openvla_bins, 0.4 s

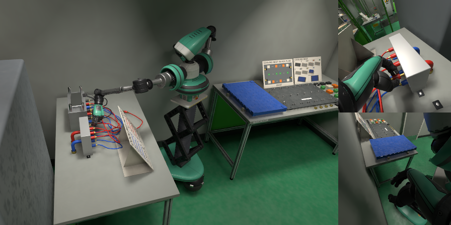R 168 -461 2403, 2 45 89, 89 39 -22, 29, tips 15 25 124, 24 69 125, 6 68 125, -10 40 66, -21 39 59. L -542 76 1797, -35 85 39, -36 -50 79, 12, tips 15 -35 123, 24 -62 125, 6 -62 125, -10 -43 56, -22 -42 51. Base. Camera 2093, 8 -82 -56

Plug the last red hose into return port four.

128 128 128 128 128 128 76 128 128 128 128 128 128 128 128 128 128 128 128 128 128 128 131 127 129 128 128 128 0 128 127 127 128 128 128 128 128 128 128 128 128 128 128 128 128 128 128
